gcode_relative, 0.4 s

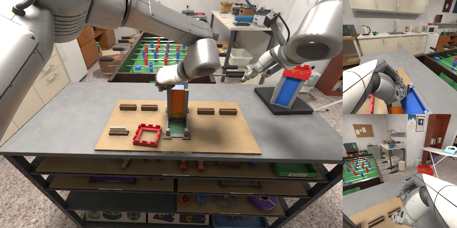R 632 -250 248, 38 43 -82, 73 -69 -3, 38, tips 14 24 134, 26 78 135, 7 78 135, -11 43 72. L 713 9 164, 56 -5 -83, -11 -99 -1, 0, tips 18 -45 134, 24 -61 133, 7 -59 131, -11 -43 71. Camera 142 -2 484, 78 0 -63, 0 -100 0

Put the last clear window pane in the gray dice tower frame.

T1 G91 G1 X0.0 Y-0.1 Z0.0 A0.0 B0.0 C0.0 S38.1
T2 G91 G1 X0.1 Y0.0 Z-0.4 A0.0 B0.0 C0.0 S3.5
T2 M100 (thumb) -0.9 5.7 0.1
T2 M100 (index) 0.7 -8.4 2.0
T2 M100 (middle) 0.2 -7.7 2.2
